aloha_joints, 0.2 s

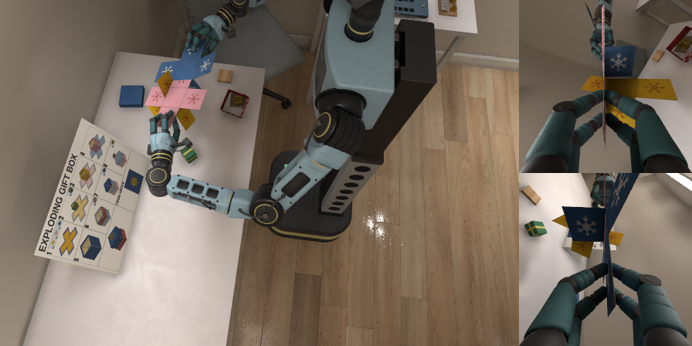R joints 16 60 -39 111 131 -17 -60, 518 -126 1092, 58 79 -18, 35 -4 94, 0, tips 19 -2 129, 19 9 130, -19 8 130, -19 -3 129. L joints 29 32 -22 73 119 -73 -65, 548 128 1089, 15 -98 -13, -35 7 -93, 0, tips 19 4 129, 19 -7 131, -19 -5 130, -19 5 130. Torso joints 834. Base. Camera 220 677 2118, 3 -37 -93, -99 -13 2
[0.510, 0.562, -0.389, 1.273, 2.082, -1.277, -1.143, 0.00, 0.019, 0.004, 0.129, 0.019, -0.007, 0.131, -0.019, -0.005, 0.130, -0.019, 0.005, 0.130, 0.280, 1.044, -0.672, 1.937, 2.286, -0.294, -1.043, 0.00, 0.019, -0.002, 0.129, 0.019, 0.009, 0.130, -0.019, 0.008, 0.130, -0.019, -0.003, 0.129, 0.834, 0.000, 0.000, 0.000]

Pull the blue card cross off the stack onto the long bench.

[0.515, 0.573, -0.379, 1.254, 2.092, -1.299, -1.153, 0.00, 0.019, -0.018, 0.114, 0.019, 0.028, 0.103, -0.020, 0.028, 0.104, -0.020, -0.028, 0.105, 0.250, 1.054, -0.637, 1.935, 2.307, -0.306, -1.062, 0.00, 0.019, 0.021, 0.113, 0.019, -0.027, 0.103, -0.019, -0.027, 0.103, -0.019, 0.030, 0.102, 0.834, 0.000, 0.000, 0.000]
